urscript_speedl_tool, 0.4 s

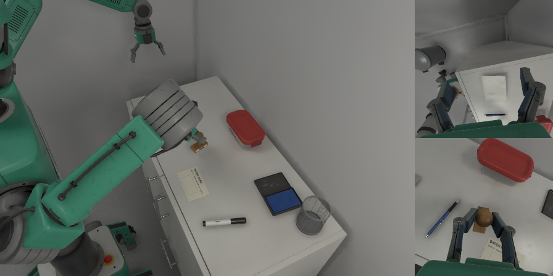R -24 791 739, 47 79 40, 64 0 -77, 27. L -247 731 1141, 0 100 0, 90 0 43, 116. Base. Camera 1709, 0 73 68, 100 -1 0

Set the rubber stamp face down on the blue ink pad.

speedl(in_tool([0.034, 0.085, -0.032, -0.08, 0.00, 0.10]), a=5) # right
rq_move(216) # right
speedl(in_tool([0.000, 0.000, 0.000, 0.00, 0.00, 0.00]), a=5) # left
rq_move(1) # left
set_base([0.000, 0.000, 0.000])
